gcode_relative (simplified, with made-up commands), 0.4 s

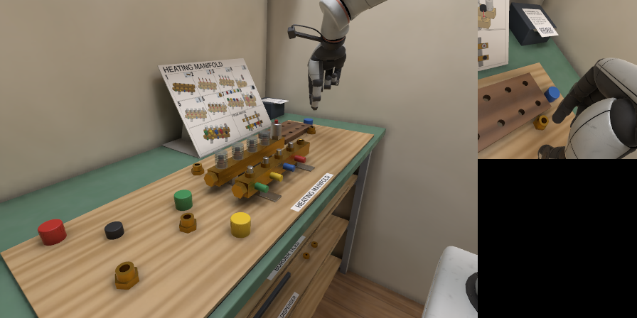R 617 -302 140, 0 1 -100, 56 -83 -1, 21, tips 21 37 177, 21 97 178, 9 62 105, -14 57 93, -31 56 85. Base. Camera 209 499 321, 63 -66 -41, -73 -68 -2

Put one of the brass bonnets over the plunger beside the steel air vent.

G91 G1 X10.6 Y-45.5 Z-52.0 A0.1 B0.1 C-5.1 S20.9
